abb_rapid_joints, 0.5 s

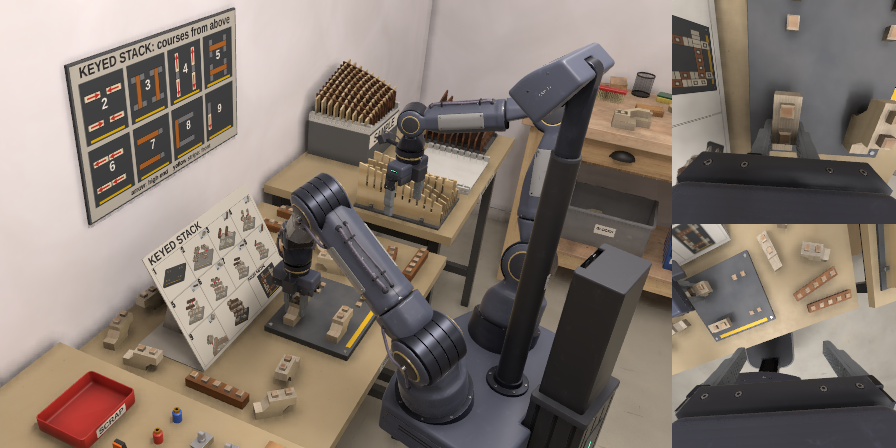R joints -9 12 9 99 -21 77 24, 407 -181 297, 0 0 -100, 0 -100 0, 110. L joints -10 53 4 90 -32 47 -38, 510 89 49, 0 -1 -100, -96 -27 0, 29. Torso joints 505. Base. Camera -399 1062 1105, 54 -66 -52, -75 -66 6
T_ROB_R: MoveAbsJ [-9.0,11.7,9.0,98.7,-21.4,77.1,24.2], vmax, fine, tool0;
T_ROB_R: g_MoveTo 110.0;
T_ROB_L: MoveAbsJ [-10.0,52.6,4.3,89.7,-31.8,46.8,-37.7], vmax, fine, tool0;
T_ROB_L: g_MoveTo 29.1;
Set_torso [505.0];
Set_base [0.0,0.0,0.0];

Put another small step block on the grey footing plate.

T_ROB_L: MoveAbsJ [-10.0,53.2,4.0,89.8,-32.2,45.8,-37.5], vmax, fine, tool0;
T_ROB_L: g_MoveTo 0.0;
